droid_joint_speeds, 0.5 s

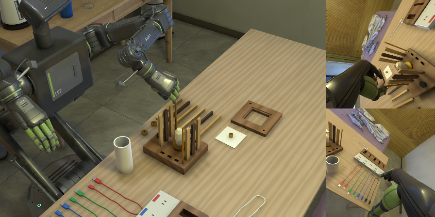R joints 7 115 30 117 -71 78 -142, 368 -328 306, 0 0 -100, 100 0 0, 96, tips 15 -12 123, 21 106 124, 4 106 125, -13 107 122, -28 104 102. L joints 115 23 -95 99 70 -101 60, 508 114 216, 1 44 -90, -100 2 0, 12, tips 15 -28 124, 15 -66 125, 7 -43 74, -10 -41 66, -21 -39 59. Torso joints 258. Base. Camera 1195 -809 1128, -47 61 -64, 80 59 -3

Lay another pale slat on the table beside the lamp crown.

[0.00, -0.01, 0.00, 0.00, 0.00, 0.00, 0.00, 0.00, 0.000, 0.000, 0.000, 0.000, 0.000, 0.000, 0.000, 0.000, 0.000, 0.000, 0.000, 0.000, 0.000, 0.000, 0.000, 0.01, -0.01, -0.05, 0.01, 0.01, 0.04, 0.03, 0.88, 0.000, 0.000, 0.000, 0.000, 0.000, 0.000, 0.000, 0.000, 0.000, 0.000, 0.000, 0.000, 0.000, 0.000, 0.000, 0.001, 0.000, 0.000, 0.000]
